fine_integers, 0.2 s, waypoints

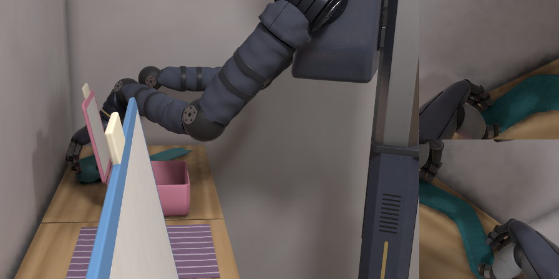R 671 -70 32, 0 0 -100, 92 39 0, 35, tips 15 22 124, 21 72 125, 4 72 126, -12 73 122, -27 75 109. L 637 131 32, 0 0 -100, -80 -61 0, 36, tips 15 -21 125, 21 -72 125, 4 -72 126, -12 -73 122, -27 -75 109. Base. Camera -135 1306 510, 33 -90 -28, -94 -35 1
67119,-6980,3165,17416,26138,48,3534,1487,2162,12441,2100,7202,12525,412,7189,12553,-1239,7262,12175,-2742,7496,10913,63724,13124,3190,-28107,13929,-5,3569,1464,-2146,12485,2099,-7203,12525,415,-7227,12553,-1241,-7284,12168,-2748,-7456,10912,0,0,0

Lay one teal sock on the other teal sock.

67119,-6980,2965,17418,26137,47,3443,1462,2195,12485,2095,7149,12537,413,7197,12558,-1241,7318,12174,-2734,7558,10911,63724,13124,2990,-28088,13960,-13,3538,1475,-2122,12487,2094,-7151,12536,417,-7245,12558,-1243,-7338,12166,-2739,-7516,10910,0,0,-4
